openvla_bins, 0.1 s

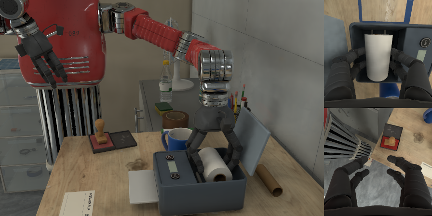R -324 -89 923, 28 79 55, 58 31 -75, 44, tips 18 -30 147, 18 30 147, -18 30 146, -18 -31 146. L 124 135 736, 2 97 24, -99 5 -12, 52, tips 18 34 146, 18 -34 146, -18 -35 146, -18 34 146. Camera 494, 0 -93 -38

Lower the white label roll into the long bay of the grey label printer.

128 128 128 128 128 128 90 128 128 128 128 128 128 128 128 128 128 128 128 128 128 128 128 128 128 105 128 131 128 128 124 128 128 124 129 128 132 128
